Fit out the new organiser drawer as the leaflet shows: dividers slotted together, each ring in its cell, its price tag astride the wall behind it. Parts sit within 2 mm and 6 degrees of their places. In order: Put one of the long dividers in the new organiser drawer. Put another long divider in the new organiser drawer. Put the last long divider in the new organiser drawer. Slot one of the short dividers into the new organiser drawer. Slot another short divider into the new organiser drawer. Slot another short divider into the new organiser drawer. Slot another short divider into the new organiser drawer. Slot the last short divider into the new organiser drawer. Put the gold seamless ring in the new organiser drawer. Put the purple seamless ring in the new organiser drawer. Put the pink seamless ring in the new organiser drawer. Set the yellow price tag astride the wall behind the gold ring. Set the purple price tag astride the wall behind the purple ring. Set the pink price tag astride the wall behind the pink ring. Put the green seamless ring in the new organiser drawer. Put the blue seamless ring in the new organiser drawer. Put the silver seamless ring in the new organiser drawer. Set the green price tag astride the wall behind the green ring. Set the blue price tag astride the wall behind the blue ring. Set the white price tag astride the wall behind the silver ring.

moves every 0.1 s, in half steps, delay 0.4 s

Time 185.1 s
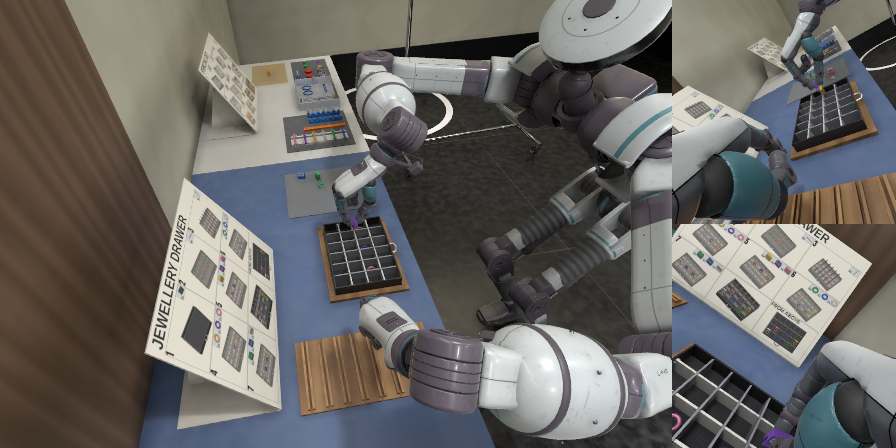C542 R502662432496600499402496482000t522544653i524569655m509555579e523618556 L511659344490598517551520416000t545404617i540364650m507450580e627654326

hold
hold
hold
hold
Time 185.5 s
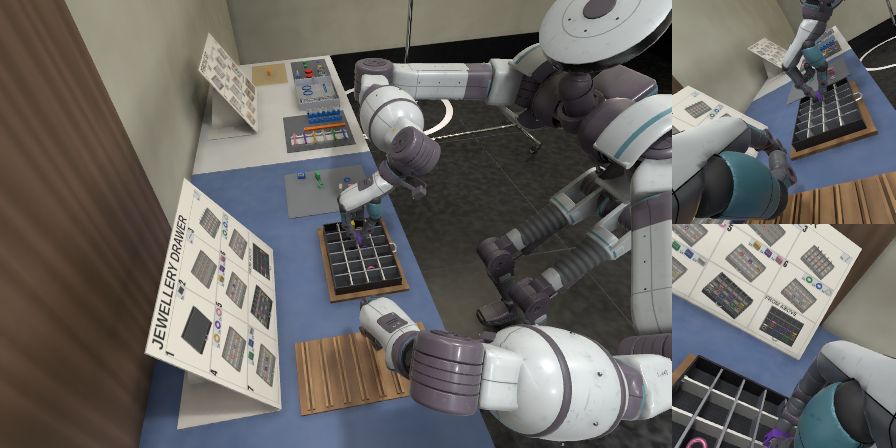C542 R504666425495600500400495500000t522544653i524569655m509555579e521618540 L511659344490598518551520416000t545404617i540364650m507450580e627654326

R499504499
R497506497500502497500
R497510497
R499510499
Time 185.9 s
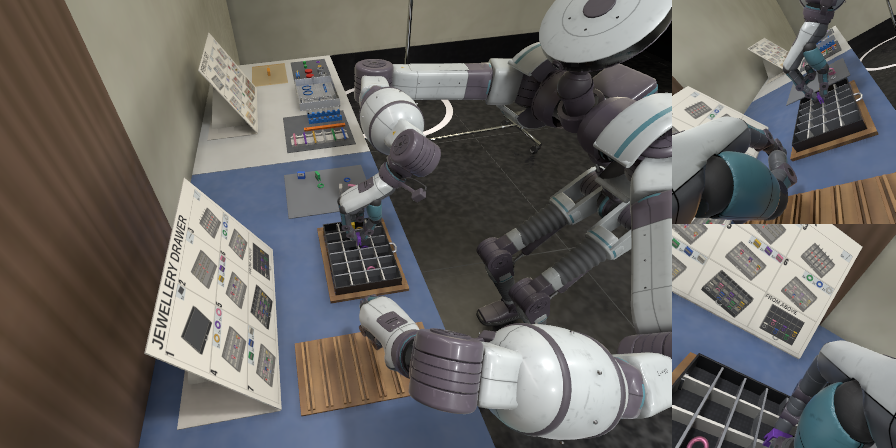C542 R504667425495600500400495500000t522544653i524569655m509555579e521619540 L511659344490598518551520416000t545404617i540364650m507450580e627654326

R500514500
R500512500
R500514500
R500512500
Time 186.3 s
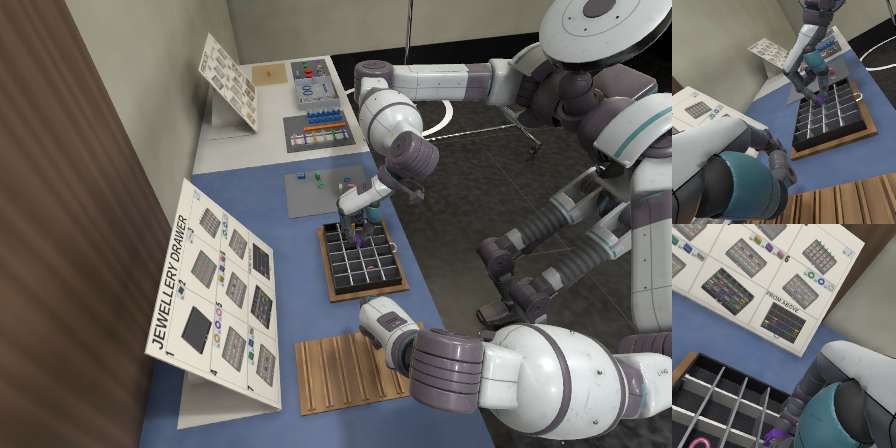C542 R504668424496600500400496501000t522544653i524569655m509555579e521620539 L511659344490598518551520416000t545404617i540364650m507450580e627654326

hold
hold
Rt501506499i501493498m500501499
Rt500502499i500498499m500501500
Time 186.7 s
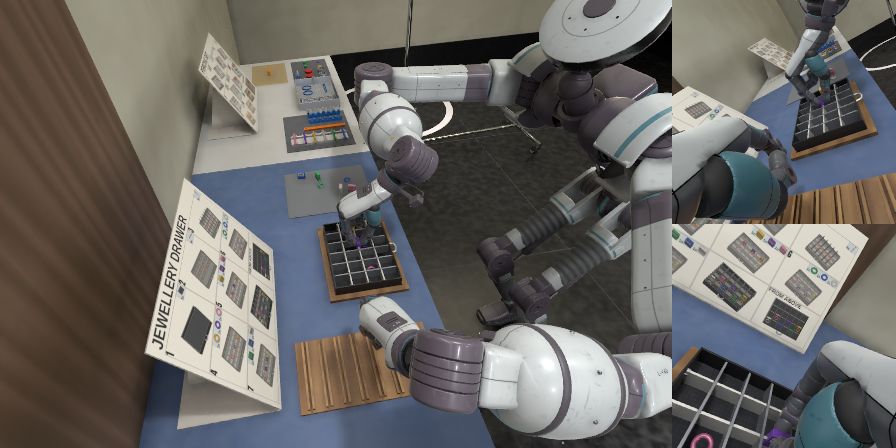C542 R504671424496600500400496501000t522544653i524569655m509555579e521621539 L511659344490598518551520416000t545404617i540364650m507450580e627654326

Rt500499500i500501500m500499500
Rm500499501
Rt500499500i500501500
Rt500499500
Rt500497500i499503500
Rt500494500i499508500m500500502
Rt500495500i499507500m500497505
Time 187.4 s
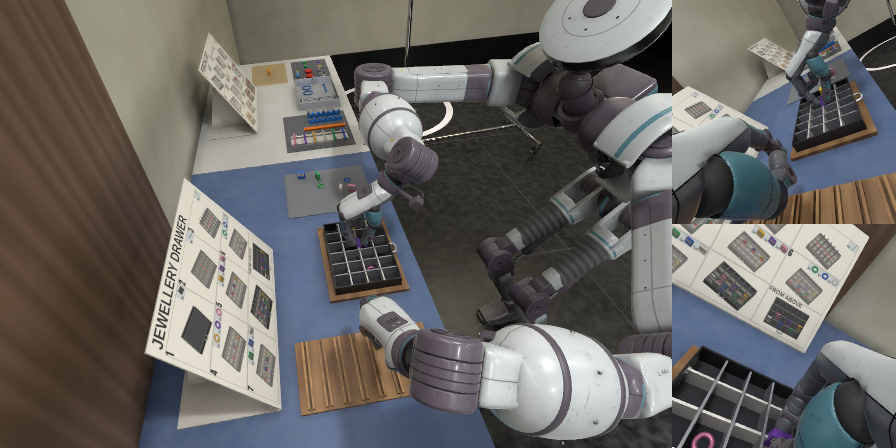C542 R504671424496600500400496501000t521543653i524570655m509555579e521622539 L511659344490598518551520416000t545404617i540364650m507450580e627654326

Rt500498500m500499508
R499496501t500501500i500501500m500500505
R500478508500496500500m500500503
R500462521501490499500m500500503e503474530
R498462547501476499500e507474569
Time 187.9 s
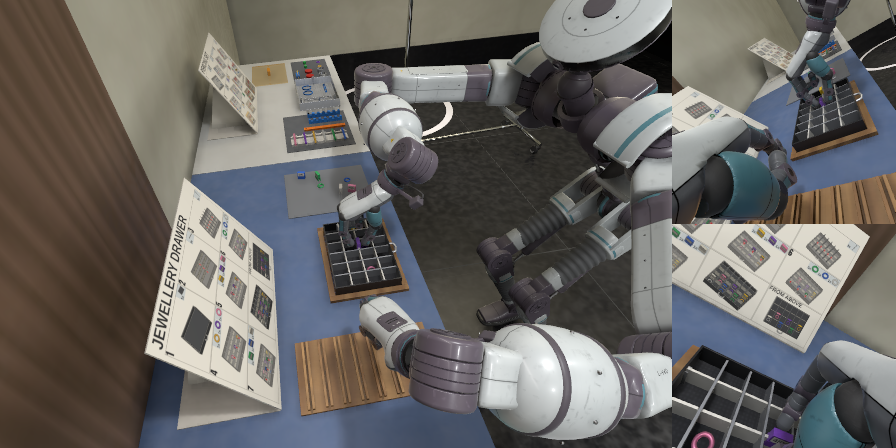C542 R504671424496600500400496501007t521538653i524577655m509554582e521622539 L511659344490598518551520416000t545404617i540364650m507450580e627654326

R497478571501466499500m500500503e513490607
R498492585499460499500m500500503e521506628
R498498588500458497500m499501502e528510629
R497500586500458497500m499501502e535512627
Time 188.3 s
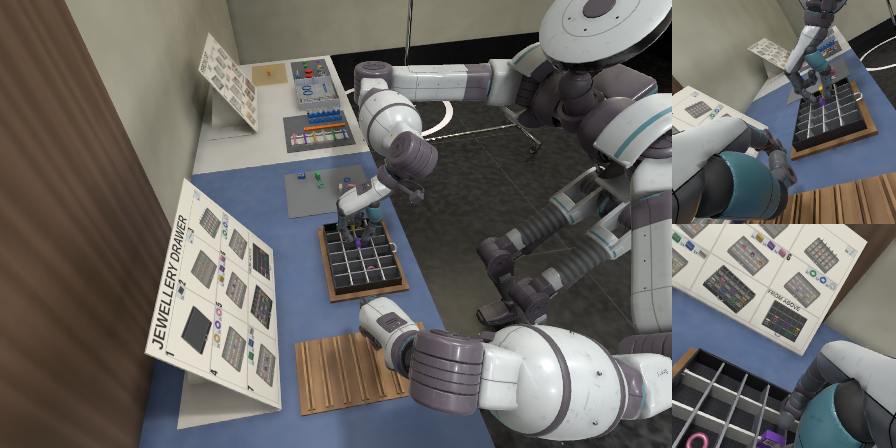C542 R503668426496600500400496498007t521538653i524578655m509553588e521620542 L511660344490598518551520416000t545404617i540364650m507450580e627654326

R498500585500458497500m500501501e542512626
R498500585500458497500e548510620
R498502585500458497500e552512612
R498502585500458497500e556512608
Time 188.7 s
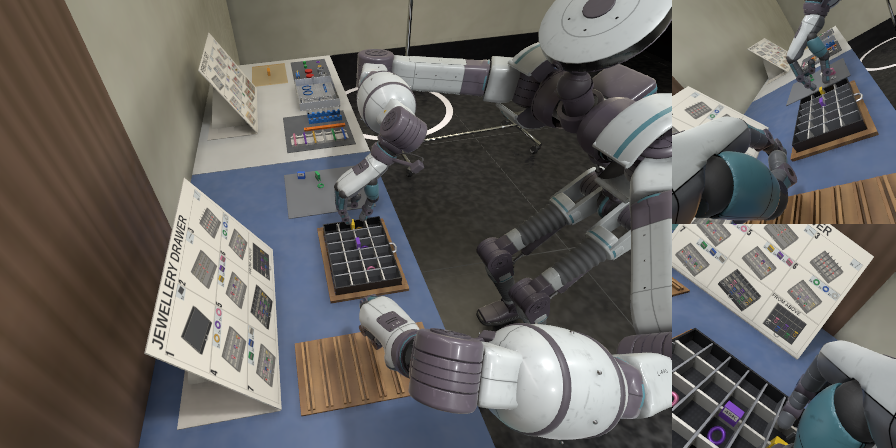C542 R503665441497600500404497472007t521539653i524578655m509553592e524619564 L511659344490598518551520416000t545404617i540364650m507450580e627654326

R498502585500458497500e558512599
R498500585500458497500e561508594
R498502585500460497500e560508585
R497502584501460496500e557508574
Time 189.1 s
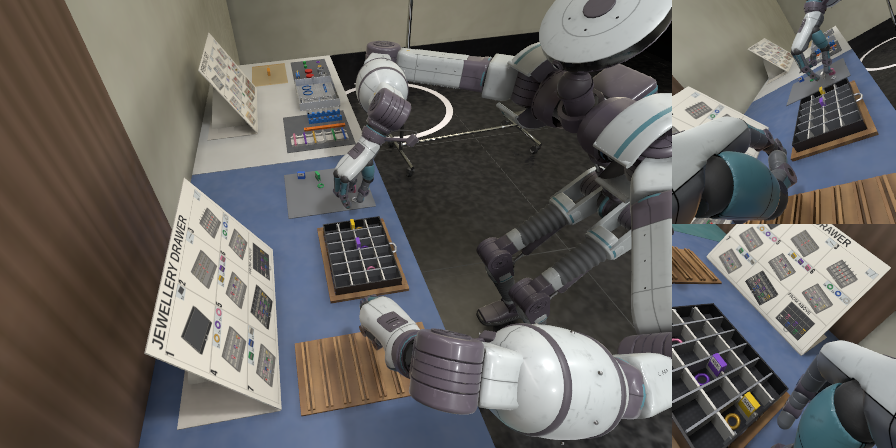C542 R502664458497600500416498446007t521539653i524578655m509554593e533621588 L511659344489598518551521416000t545404617i540364650m507450580e627654326

R498506579501462496500e552506561
R498512561500470497500
R499518540500480497500
R498516517500490497500
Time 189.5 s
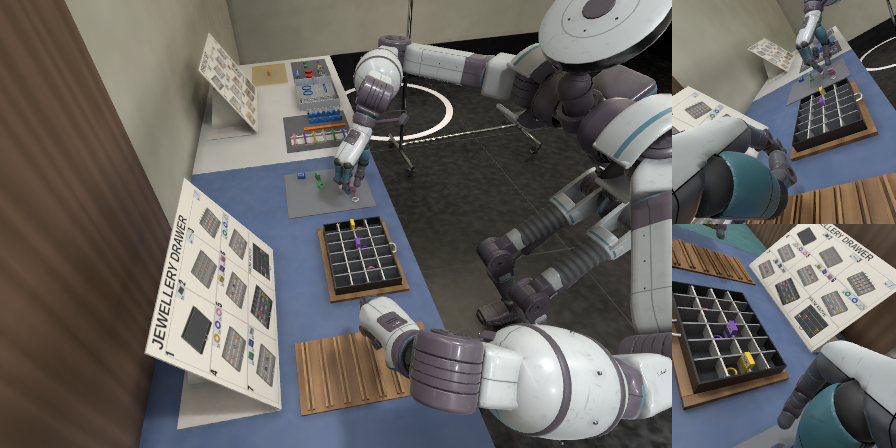C542 R502665475498600500435499424007t521539653i524578655m509554593e544623607 L511659344489598518551521416000t545404617i540364650m507450580e627654326

R497508506
hold
hold
hold
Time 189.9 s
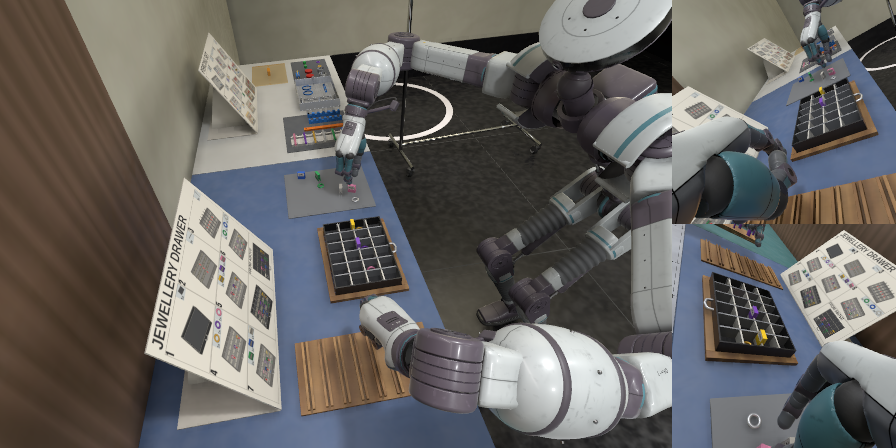C542 R502667487499600500453500412007t521539653i524578655m509554593e553624617 L511659344490598518551520416000t545404617i540364650m507450580e627654326

R500512500
R499524499500502500500
R499530499
R500528500
R500524500
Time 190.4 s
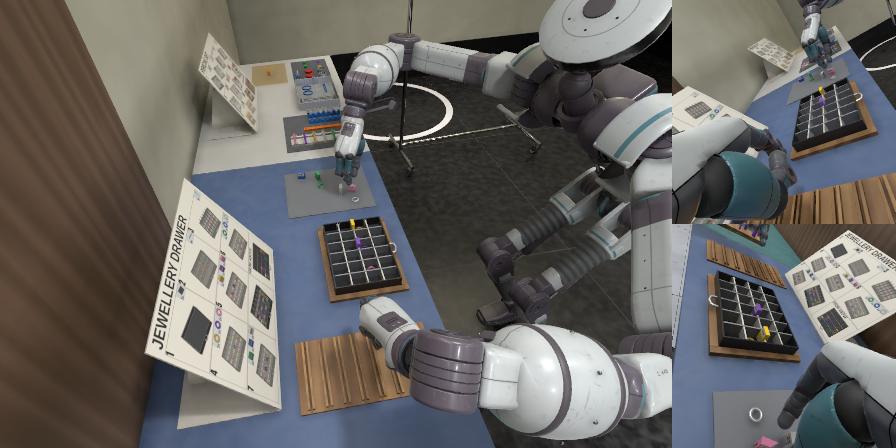C542 R501667488500600500454500411007t521539653i524578655m509554593e553625617 L511659344490598518551520416000t545404617i540364650m507450580e627654326

R500518500
R500510500
hold
R500500500
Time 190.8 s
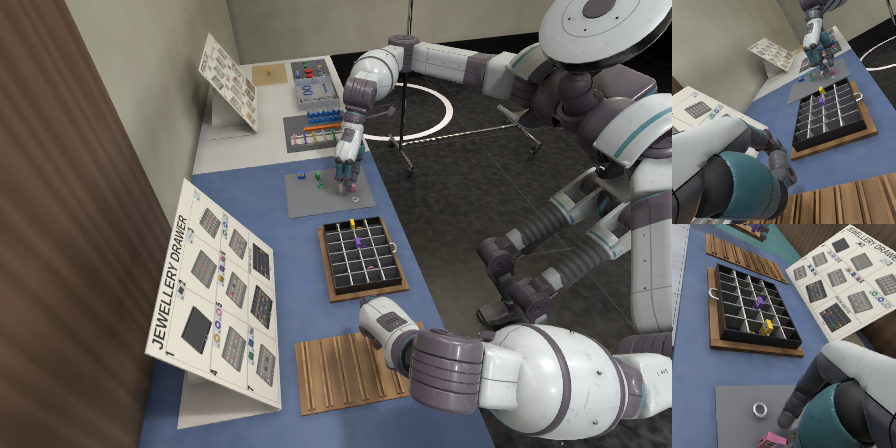C542 R501673488500600500453500412007t521539653i524578655m509554593e553627617 L511659344490598518551520416000t545404617i540364650m507450580e627654326

hold
hold
Rt500502501i500496500
Rt500503501i500495500
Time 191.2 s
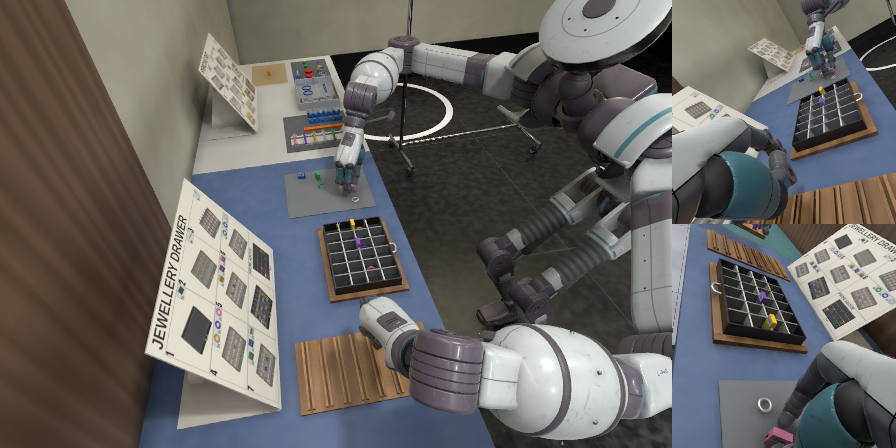C542 R501675488500600500453500412007t521539653i524578655m509554593e554628618 L511659344490598518551520416000t545404617i540364650m507450580e627654326

Rt500504500i500495500
Rt500506500i501494500
Rt500506500i501494500
Rt500505500i501494500
Rt500502499i500497499
Rt501505498i501493497m500500498
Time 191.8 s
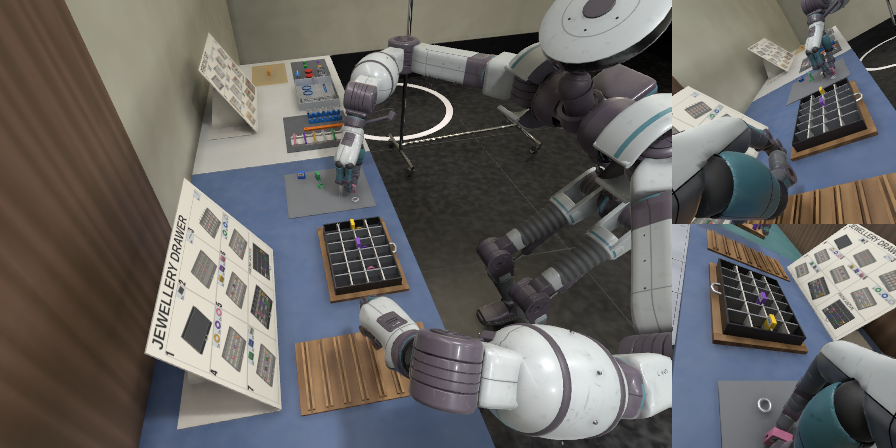C542 R501675488500600500453500412002t521541654i524573655m509554593e554628618 L511659344490598518551520416000t545404617i540364650m507450580e627654326

Rt501509497i501490496m500499496
Rt501510497
R500488500t501510497m500500496
R500468500m500500496
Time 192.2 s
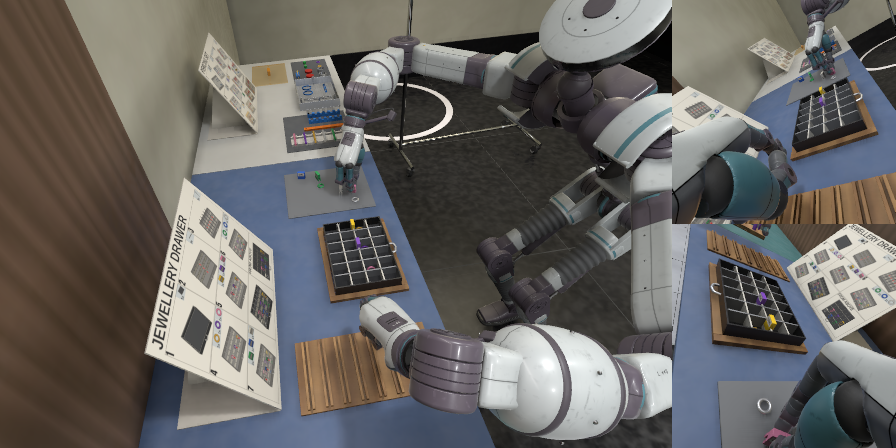C542 R501675488500600500453500412000t521544654i524570656m509554593e553628618 L511659344490598518551520416000t545404617i540364650m507450580e627654326

R500450494500502500500m500500496
R499442486500506500500m500500496e487474485
R501450463500514500500e475474474
R501464436500524500500m500500496e458474454
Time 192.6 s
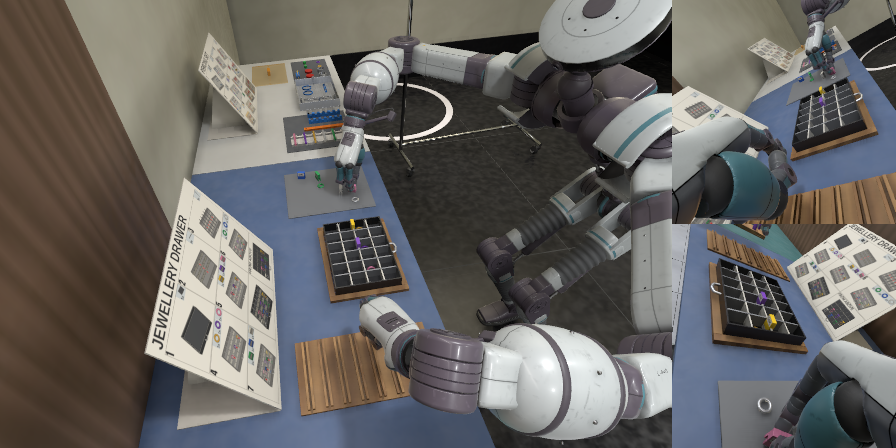C542 R501675488500600500453500412000t521545653i524569655m509553588e553628618 L511659344490598518551520416000t545404617i540364650m507450580e627654326

R505484412500532500500
R506492402500536503500
R508498399500538503500i502490497m500501498
R508500399500538503500
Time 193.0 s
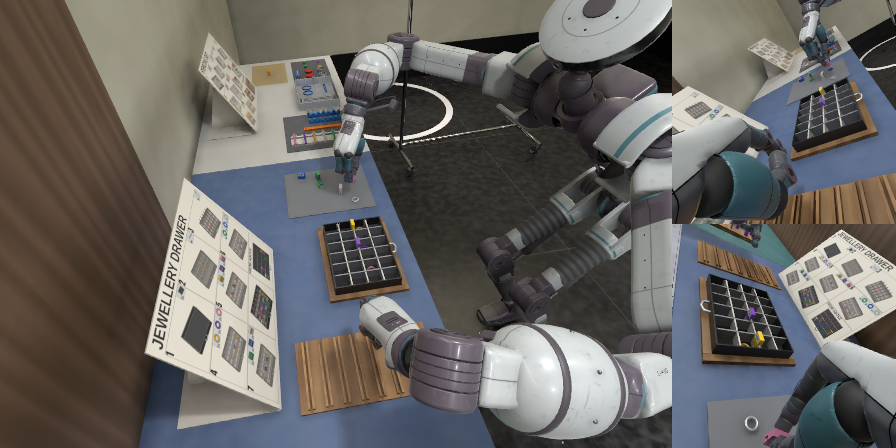C542 R501664485500600500449499414000t521545653i524569655m509554583e551623615 L511659344490598517551520416000t545404617i540364650m507450580e627654326

R505502399500538503500e439484389
R504502398499538504500m500501499e444480386
R504500398499538504500
R507500398499538504500
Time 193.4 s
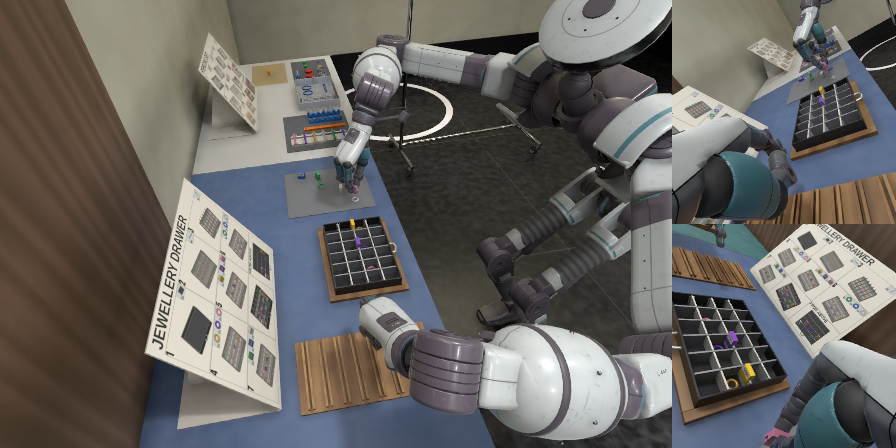C542 R503662467500600500430499428000t521545653i524569655m509554580e539621599 L511659344490598517551520416000t545404617i540364650m507450580e627654326

R507502401500540503500
R507502401500540503500e467488364
R505502399500538503500e476484361
R507502398500538503500e484486361
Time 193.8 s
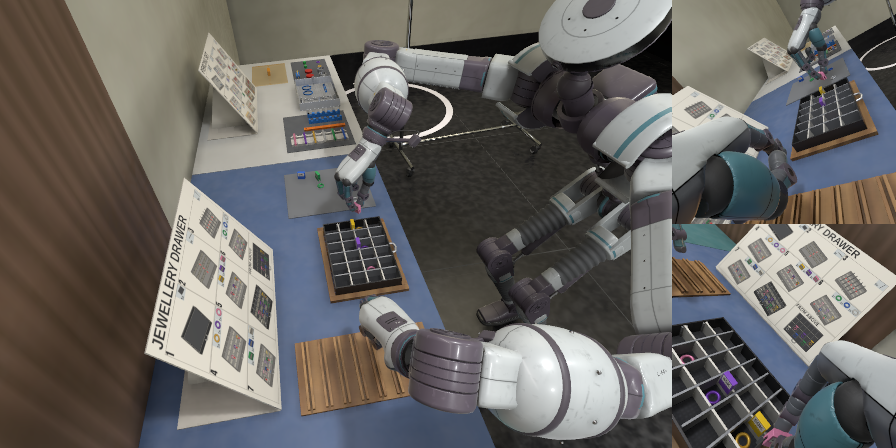C542 R504662447498600499414498449000t521545653i525569655m509555579e528618577 L511659344490598517551520416000t545404617i540364650m507450580e627654326

R505502399500538503500e492492357
R504506406500536503500e500494367
R504518428500526503500
R501526457500514503500
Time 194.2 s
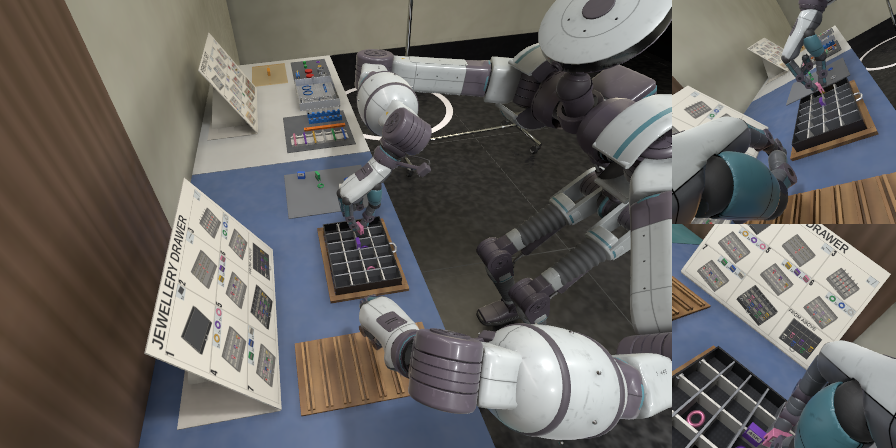C542 R505662427497600499403497474000t521545653i525569655m509555579e522616550 L511660344490598517551520416000t545404617i540364650m507450580e627654326

R499526486499506501500
R499514499
hold
Rt502510497
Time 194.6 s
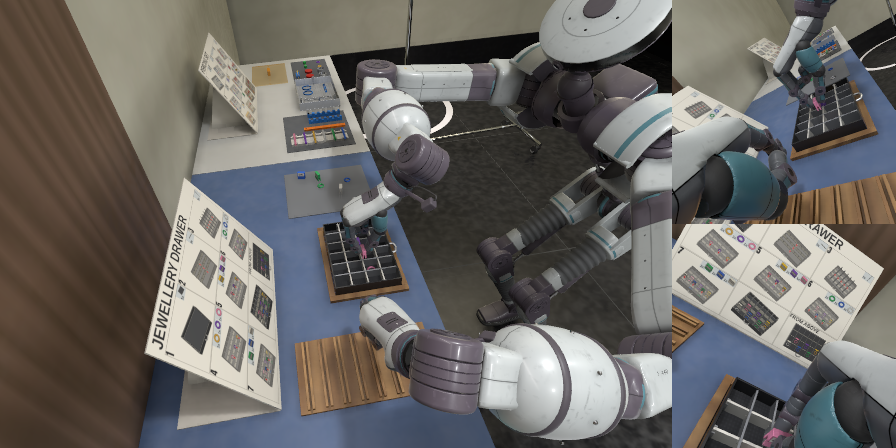C542 R506663408496600500400496498000t521545653i525569655m509555579e522615524 L511659344490598518551520416000t545404617i540364650m507450580e627654326

hold
R500502500
R501506501501504501500
R503508500501508501500
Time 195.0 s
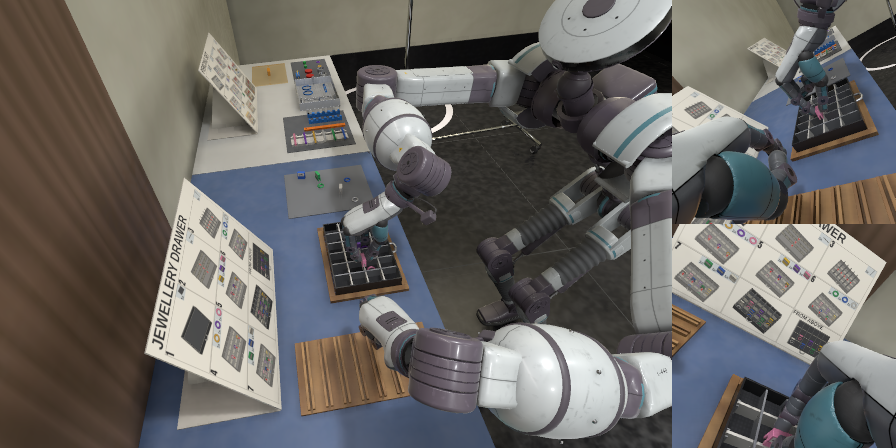C542 R506666407496600499400496500000t521545653i525569655m509555579e522617522 L511659344490598517551520416000t545404617i540364650m507450580e627654326

R503510500
R500510500
R500512500
R500512500
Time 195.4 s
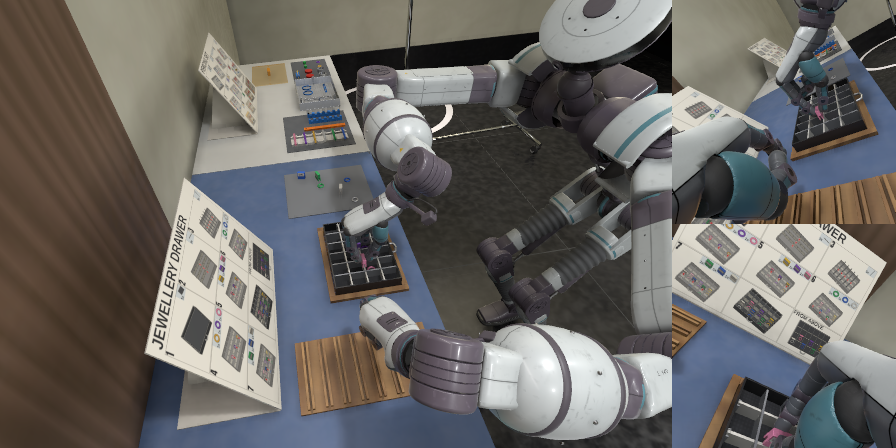C542 R506667407495600500400495501000t521545653i525569655m509555579e522617521 L511659344490598518551520416000t545404617i540364650m507450580e627654326

R500514500
R500514500
hold
hold
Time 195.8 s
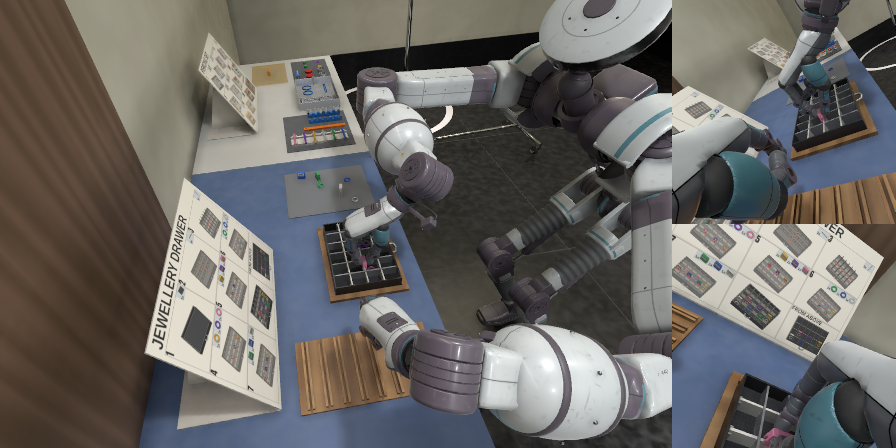C542 R507669406495600500400495504000t521545653i525569655m509555579e522618520 L511659344490598518551520416000t545404617i540364650m507450580e627654326

hold
Rt502507498i501493497
Rt501502499i500497499
Rt500499500i500501500
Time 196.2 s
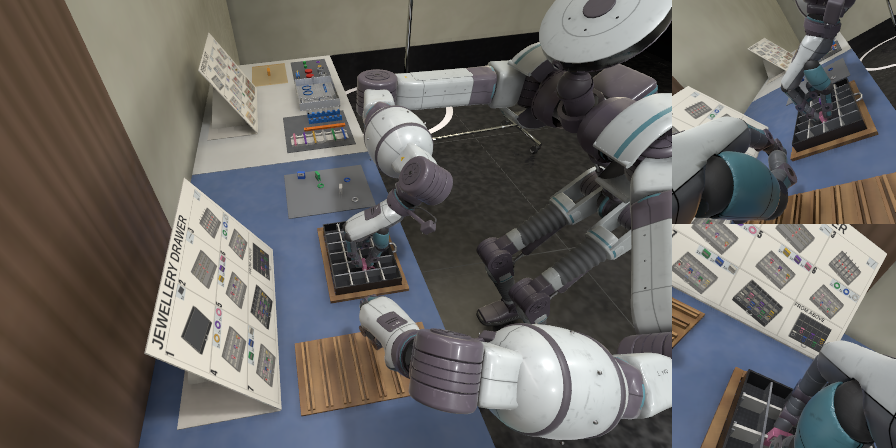C542 R507671406495600500400495504000t521546653i525569655m509555579e522620520 L511659344490598518551520416000t545404617i540364650m507450580e627654326

hold
Rt500499500i500501500
Rt500499500i500501500
Rt500497500i499503500
Rt500494500i499507500m500499503
Rm500500505
Rt500498500i499504500m500497507
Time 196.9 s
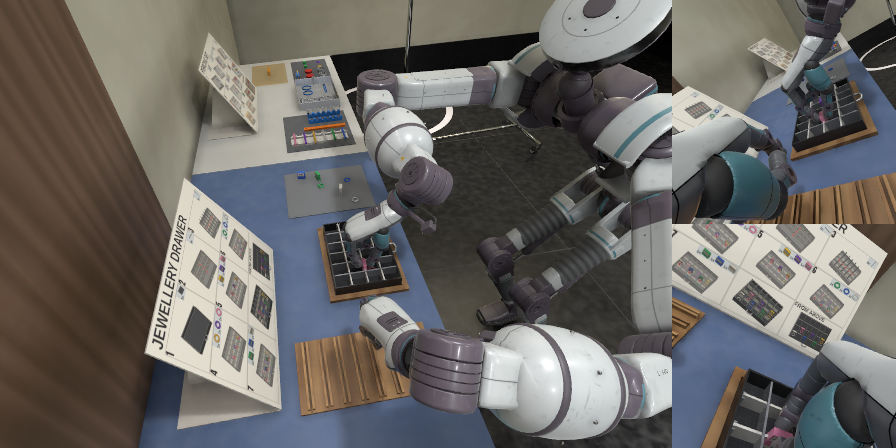C542 R507671406495600500400495504000t521543653i525571655m509555579e522620520 L511659344490598518551520416000t545404617i540364650m507450580e627654326

Rm500499508
Rm500501505
R500496500i500499500m500501505
R500478503e500482503
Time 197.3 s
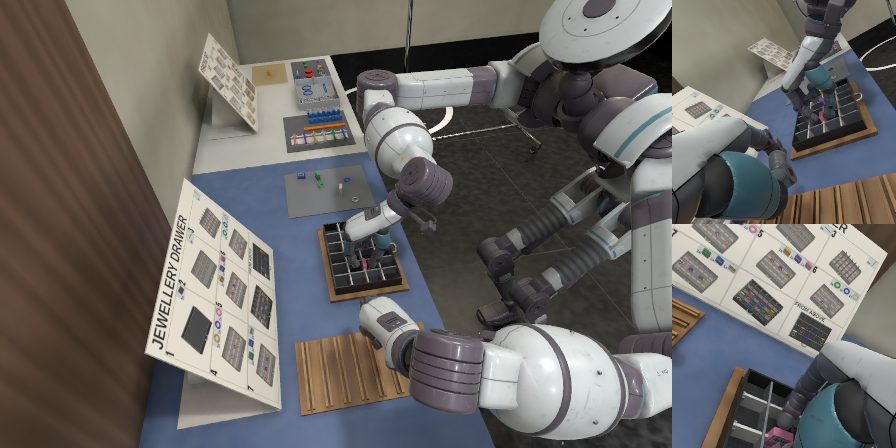C542 R507671406495600500400495504008t521538653i524578655m509555582e522620520 L511659344490598518551520416000t545404617i540364650m507450580e627654326

R500458503m500500503e501472499
R500450500m500500502e501470501
R501458499e503478494
R500478500e501488499
